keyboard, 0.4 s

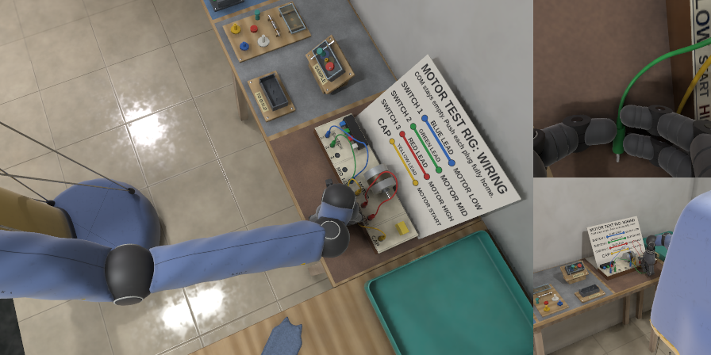R 204 1078 195, 15 99 1, 97 -15 16, 4, tips 0 -17 157, 15 7 160, -15 12 160. Base. Camera 1081, 0 96 29, 100 0 0

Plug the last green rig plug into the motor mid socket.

> r4 s1 x4
